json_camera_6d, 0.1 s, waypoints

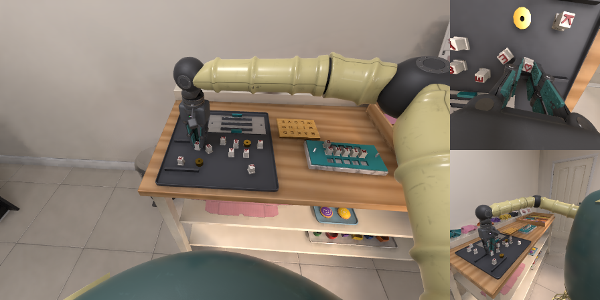R -91 -39 689, 0 68 73, -97 -18 17, 20. Camera 1353, 0 -68 -73
{"arm": {"position": [-0.091, -0.039, 0.689], "rotation": [-0.253, 0.705, -0.662, -0.968, -0.184, 0.173], "gripper": 0.020}}

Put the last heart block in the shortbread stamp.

{"arm": {"position": [-0.091, -0.040, 0.689], "rotation": [-0.258, 0.705, -0.661, -0.966, -0.189, 0.176], "gripper": 0.010}}
